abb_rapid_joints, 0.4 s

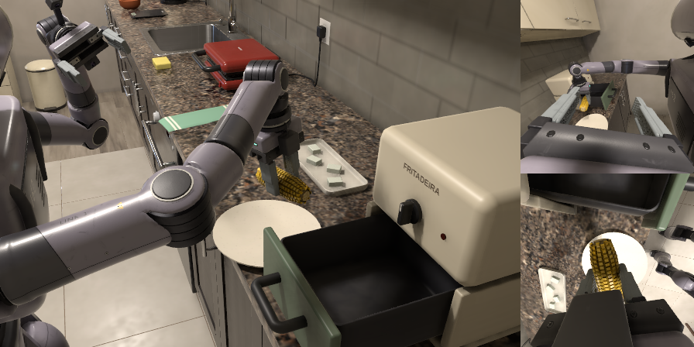R joints 99 4 -77 52 -99 101 -63, 573 -58 178, 16 -1 -99, -92 -35 -15, 43. L joints 50 39 16 138 -73 80 -10, 293 167 376, 37 -93 -9, -86 -30 -41, 94. Torso joints 380. Camera 265 -763 652, 30 81 -51, 94 -35 0
T_ROB_R: MoveAbsJ [99.3,3.9,-76.9,52.1,-98.6,100.7,-63.2], vmax, fine, tool0;
T_ROB_R: g_MoveTo 42.6;
T_ROB_L: MoveAbsJ [50.4,39.5,15.6,138.2,-73.0,79.6,-10.3], vmax, fine, tool0;
T_ROB_L: g_MoveTo 94.0;
Set_torso [379.8];

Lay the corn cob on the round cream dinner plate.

T_ROB_R: MoveAbsJ [93.1,-2.5,-80.2,49.9,-101.0,93.6,-64.9], vmax, fine, tool0;
T_ROB_R: g_MoveTo 37.2;
